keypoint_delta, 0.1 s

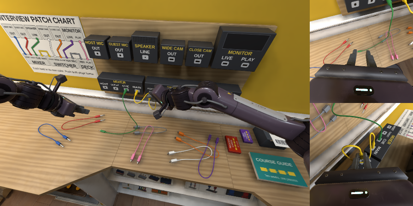R -18 419 469, -55 54 64, -63 -77 11, 10. L -313 431 399, 31 82 48, 85 0 -53, 28. Base. Head -2 44. Camera 657, 0 70 72, 100 0 0

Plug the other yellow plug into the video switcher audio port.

R501500504493492502506508499 L500500500
